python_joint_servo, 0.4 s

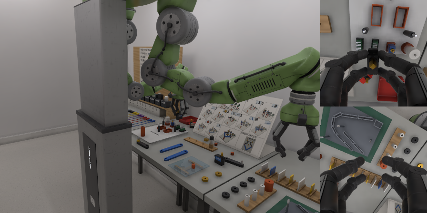R joints 66 -25 84 57 113 156 -70, 237 -549 195, 0 0 -100, -45 89 0, 30, tips 18 -23 146, 18 23 147, -18 23 147, -18 -23 147. L joints -7 -23 53 83 121 147 41, 427 152 108, 1 0 -100, -6 100 -1, 14, tips 18 13 146, 18 -16 146, -18 -16 146, -18 14 146. Torso joints 748. Base. Camera -432 -781 480, 59 77 -25, 80 -60 2
right.servo_j([1.156, -0.428, 1.462, 0.990, 1.975, 2.723, -1.222])
right.gripper.move(0.030)
right.move_thumb(0.018, -0.023, 0.146)
right.move_index(0.018, 0.023, 0.147)
right.move_middle(-0.018, 0.023, 0.147)
right.move_ring(-0.018, -0.023, 0.147)
left.servo_j([-0.125, -0.404, 0.933, 1.445, 2.111, 2.562, 0.724])
left.gripper.move(0.014)
left.move_thumb(0.018, 0.013, 0.146)
left.move_index(0.018, -0.016, 0.146)
left.move_middle(-0.018, -0.016, 0.146)
left.move_ring(-0.018, 0.014, 0.146)
torso.move(0.748)
base.move(0.000, 0.000, 0.000)

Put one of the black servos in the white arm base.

right.servo_j([1.154, -0.427, 1.460, 0.991, 1.975, 2.723, -1.219])
left.servo_j([-0.156, -0.648, 0.887, 1.698, 2.151, 2.513, 0.733])
left.gripper.move(0.000)
left.move_thumb(0.018, -0.007, 0.135)
left.move_index(0.018, 0.015, 0.130)
left.move_middle(-0.018, 0.015, 0.130)
left.move_ring(-0.018, -0.017, 0.129)
